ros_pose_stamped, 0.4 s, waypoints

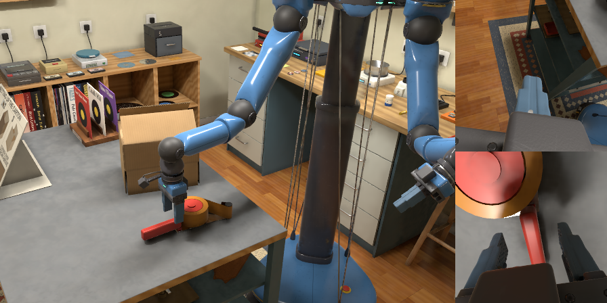R 564 -498 73, 0 0 -100, 71 70 0, 63. L 649 133 259, 28 -70 -66, -93 -36 -2, 0. Base. Camera 1693 -148 931, -87 -14 -48, -18 98 3
right_pose: {position: {x: 0.5642, y: -0.4978, z: 0.0726}, orientation: {x: -0.388, y: -0.922, z: 0.001, w: 0.002}}
right_gripper: {position: 0.0625}
left_pose: {position: {x: 0.6494, y: 0.1331, z: 0.2586}, orientation: {x: 0.748, y: -0.520, z: 0.344, w: 0.227}}
left_gripper: {position: 0.0000}
base: {forward: 0.0000, left: 0.0000, turn_left: 0.000}

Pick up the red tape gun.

right_pose: {position: {x: 0.5628, y: -0.4973, z: 0.0164}, orientation: {x: -0.388, y: -0.922, z: 0.000, w: 0.001}}
left_pose: {position: {x: 0.6498, y: 0.1328, z: 0.2584}, orientation: {x: 0.748, y: -0.520, z: 0.343, w: 0.227}}
base: {forward: 0.0000, left: -0.0001, turn_left: 0.000}
